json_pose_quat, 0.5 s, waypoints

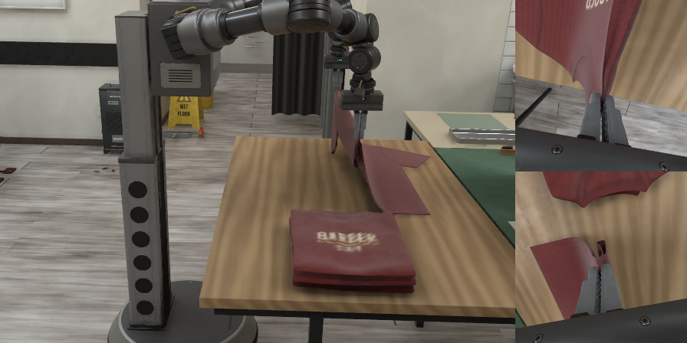R 556 -287 237, 1 0 -100, -100 1 -1, 3. L 566 340 236, 1 0 -100, -100 1 -1, 5. Base. Camera 295 -1817 695, -1 94 -35, 100 2 2
{"right": {"position": [0.556, -0.287, 0.237], "rotation": [0.002, -0.703, 0.711, -0.005], "gripper": 0.003}, "left": {"position": [0.566, 0.340, 0.236], "rotation": [0.002, -0.702, 0.712, -0.002], "gripper": 0.005}, "base": [0.000, 0.000, 0.000]}

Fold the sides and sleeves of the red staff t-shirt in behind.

{"right": {"position": [0.523, -0.286, 0.218], "rotation": [0.000, -0.700, 0.714, 0.001], "gripper": 0.000}, "left": {"position": [0.532, 0.341, 0.218], "rotation": [0.001, -0.700, 0.714, 0.003], "gripper": 0.000}}
